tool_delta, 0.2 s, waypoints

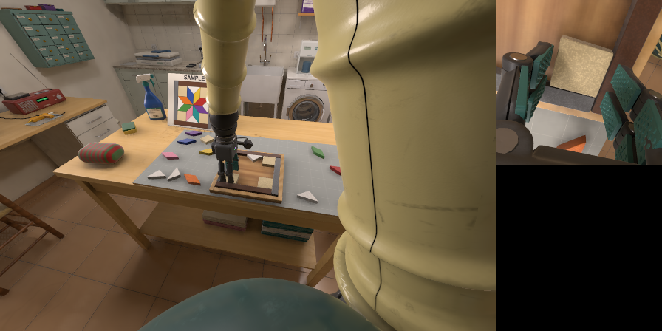R -71 435 456, 0 100 0, -20 1 -98, 60. Base. Head -22 41. Camera 1362, 0 66 75, 100 0 0

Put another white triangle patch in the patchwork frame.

R468502488500500500523 B500500500
